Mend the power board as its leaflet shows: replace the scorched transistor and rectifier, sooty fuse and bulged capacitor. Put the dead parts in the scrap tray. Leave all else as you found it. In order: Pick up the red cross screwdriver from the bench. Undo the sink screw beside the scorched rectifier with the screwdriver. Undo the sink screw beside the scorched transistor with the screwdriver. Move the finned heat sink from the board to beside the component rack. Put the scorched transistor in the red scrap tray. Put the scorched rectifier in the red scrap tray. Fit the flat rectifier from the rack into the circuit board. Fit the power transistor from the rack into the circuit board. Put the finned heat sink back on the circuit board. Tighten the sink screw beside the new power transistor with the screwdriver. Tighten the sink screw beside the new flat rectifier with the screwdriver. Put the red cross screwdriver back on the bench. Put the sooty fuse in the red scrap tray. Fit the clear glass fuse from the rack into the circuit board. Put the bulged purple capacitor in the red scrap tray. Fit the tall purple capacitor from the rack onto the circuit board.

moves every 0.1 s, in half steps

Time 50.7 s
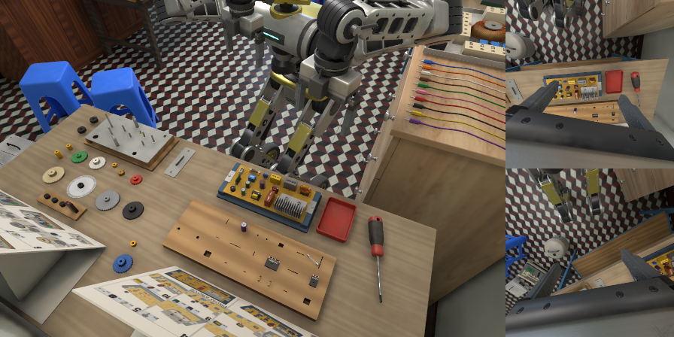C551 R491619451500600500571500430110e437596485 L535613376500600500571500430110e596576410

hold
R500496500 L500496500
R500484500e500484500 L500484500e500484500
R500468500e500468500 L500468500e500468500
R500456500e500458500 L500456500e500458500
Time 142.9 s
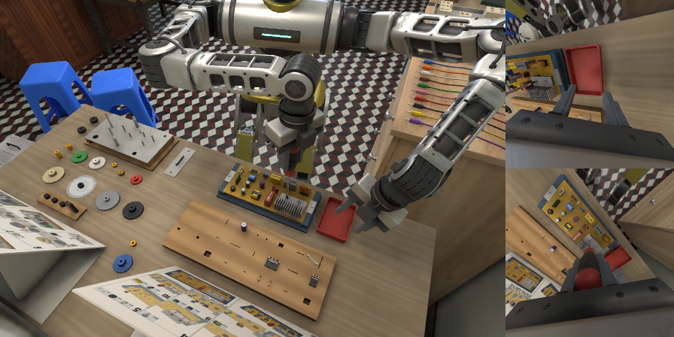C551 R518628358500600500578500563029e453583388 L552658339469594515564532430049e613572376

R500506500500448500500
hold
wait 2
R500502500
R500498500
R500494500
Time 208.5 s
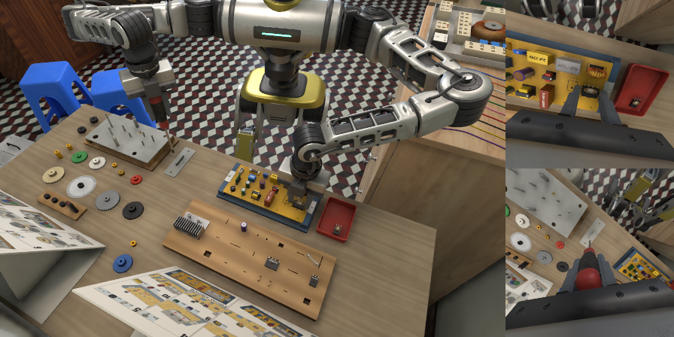C551 R439624396500600500592500540029e390587445 L526664355500600500590500456034e595591364

L500500500
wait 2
L500502500
L500504498
L502506498
L502506500
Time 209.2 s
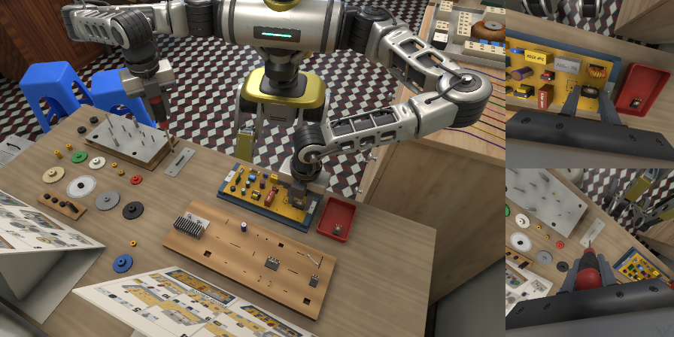C551 R439624396500600500592500540029e390587445 L526665355500600500590500456034e595591364

L500506500
L500504500
L500504500
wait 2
L500504500500500500466
hold
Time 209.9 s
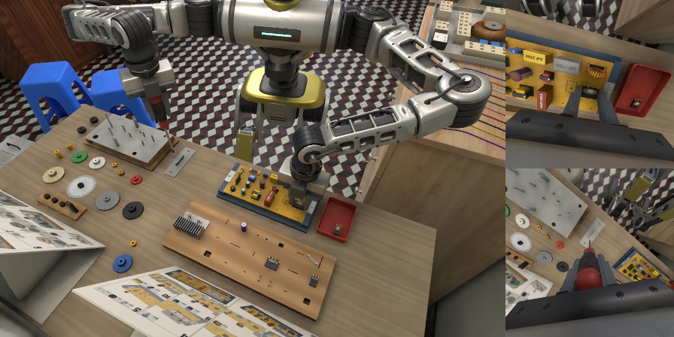C551 R439624396500600500592500540029e390587445 L526665355500600500590500456029e595591364

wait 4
L500502502
L500498502
L500496502
L500496500
L502494500
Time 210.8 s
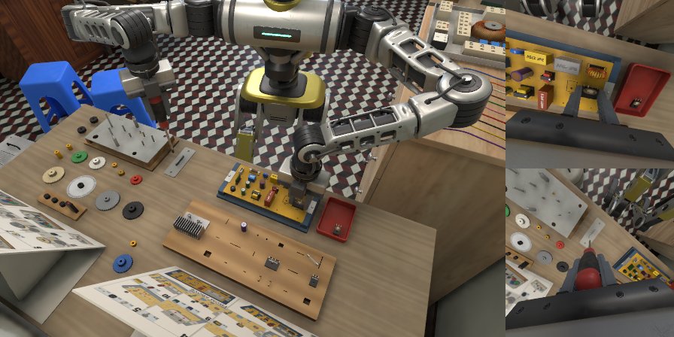C551 R439624396500600500592500540029e390587445 L526664355500600500590500456029e595591364

L502494500
L500494500
L500492500
L500492500
L500492498
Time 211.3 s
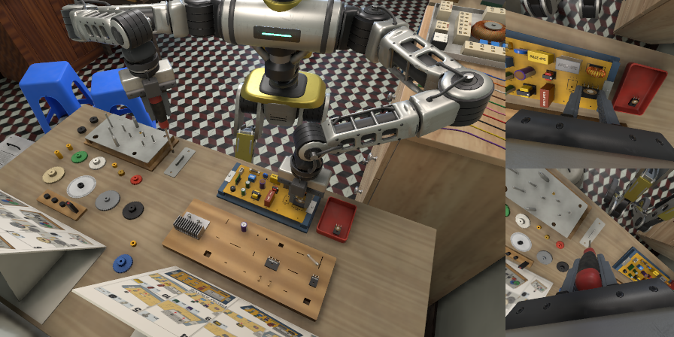C551 R439624396500600500592500540029e390587445 L526663355500600500590500456029e595590364

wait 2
L500500500
hold
L502498500
L508494497
L517488494
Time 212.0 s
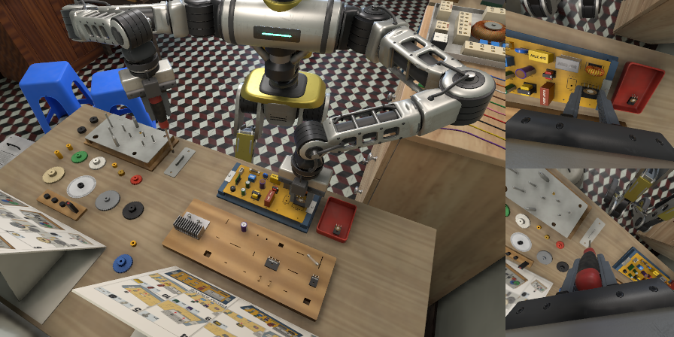C551 R439624396500600500592500540029e390587445 L526661354500600500590500456029e596590365

L527488489
L538492486
L546496487
L547500489
L547504489
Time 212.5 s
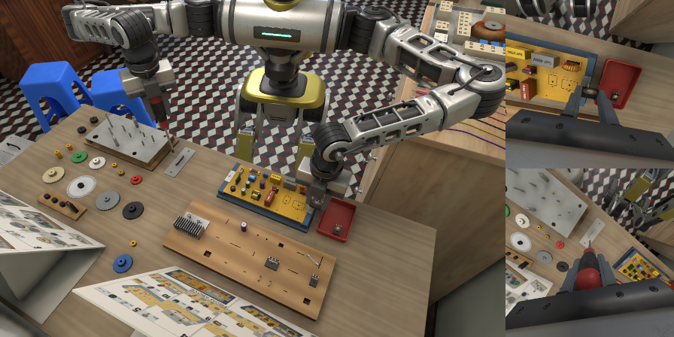C551 R439624396500600500592500540029e390587445 L537659351500600500590500456029e605589369

L545508489e534498520
L541514488
L537518488
L531528491
L523534494
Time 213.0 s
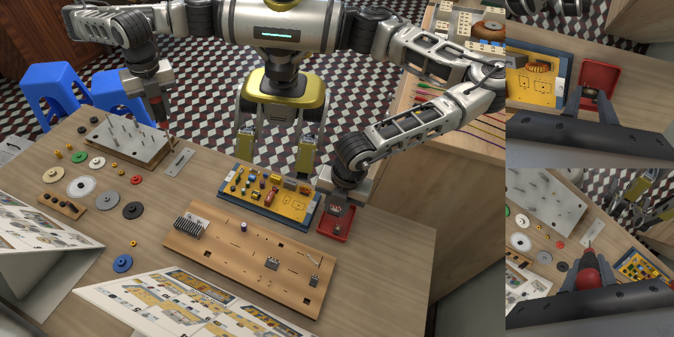C551 R439624396500600500592500540029e390587445 L547664348500600500590500456029e612591373

L517532496
L510524497
L504514498
hold
hold
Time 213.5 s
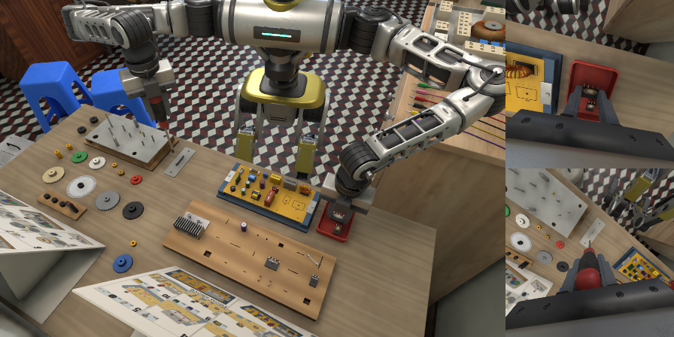C551 R439624396500600500592500540029e390587445 L550669347500600500590500456029e613593374

L500500500500500500514
L500500500500500500506
hold
hold
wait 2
L500488502
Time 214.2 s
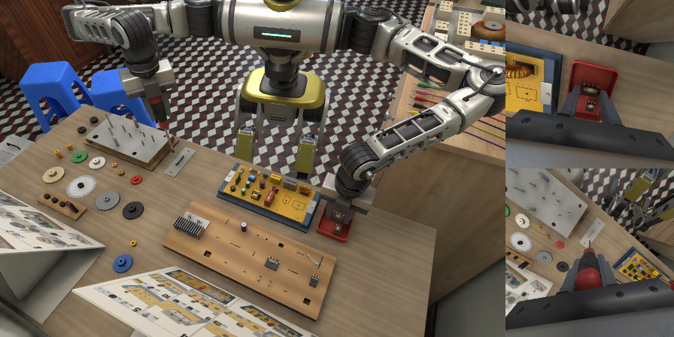C551 R439624396500600500592500540029e390587445 L550669347500600500590500456035e613593374

L498474500
L491466493
L481466486
L466476474e468484479
Re500504498 L457488465
